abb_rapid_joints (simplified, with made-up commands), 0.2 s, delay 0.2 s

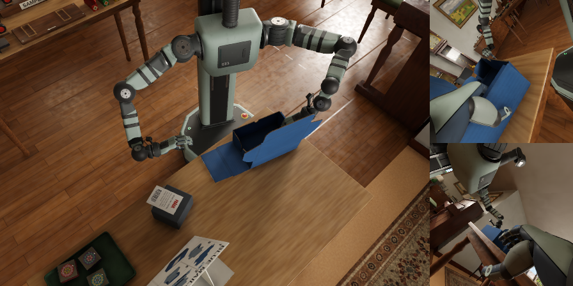R joints 50 71 75 76 -63 -80 -81, 363 -284 764, 4 83 -56, 3 56 83, 56, tips 13 6 105, 17 74 105, 3 75 105, -11 75 102. L joints 96 56 82 105 53 -28 -123, 439 157 808, -1 -6 -100, 3 100 -6, 2, tips 15 -35 102, 16 -51 104, 4 -49 103, -10 -48 98. Torso joints 605. Base. Camera 1161 -399 2017, -52 16 -84, 28 96 1
T_ROB_R: MoveAbsJ [50.3,70.8,75.2,76.4,-63.2,-80.2,-81.1], v10, fine, tool0;
T_ROB_R: g_MoveTo 56.0;
T_ROB_R: Set_thumb [12.7,6.0,104.9];
T_ROB_R: Set_index [17.2,74.3,105.4];
T_ROB_R: Set_middle [3.3,74.8,105.4];
T_ROB_R: Set_ring [-10.5,75.4,102.4];
T_ROB_L: MoveAbsJ [96.3,55.7,81.8,105.3,53.4,-28.0,-123.2], v10, fine, tool0;
T_ROB_L: g_MoveTo 2.3;
T_ROB_L: Set_thumb [15.3,-35.3,102.4];
T_ROB_L: Set_index [15.6,-51.1,104.3];
T_ROB_L: Set_middle [3.8,-49.3,103.3];
T_ROB_L: Set_ring [-10.0,-47.6,97.9];
Set_torso [604.7];
Set_base [0.0,0.0,0.0];

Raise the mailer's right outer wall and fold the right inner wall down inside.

T_ROB_R: MoveAbsJ [39.4,64.9,86.1,68.6,-62.1,-83.6,-82.4], v300, fine, tool0;
T_ROB_R: g_MoveTo 58.8;
T_ROB_R: Set_thumb [12.8,4.0,104.8];
T_ROB_R: Set_index [17.2,75.4,105.3];
T_ROB_R: Set_middle [3.3,75.3,105.5];
T_ROB_R: Set_ring [-10.6,75.5,102.4];
T_ROB_L: MoveAbsJ [95.7,55.6,81.4,105.1,52.8,-27.6,-123.6], v20, fine, tool0;
T_ROB_L: g_MoveTo 0.0;
T_ROB_L: Set_thumb [16.3,-62.2,86.4];
T_ROB_L: Set_index [17.0,-29.8,93.6];
T_ROB_L: Set_middle [4.1,-39.9,98.5];
T_ROB_L: Set_ring [-9.3,-44.9,97.1];
Set_base [0.0,0.1,0.0];
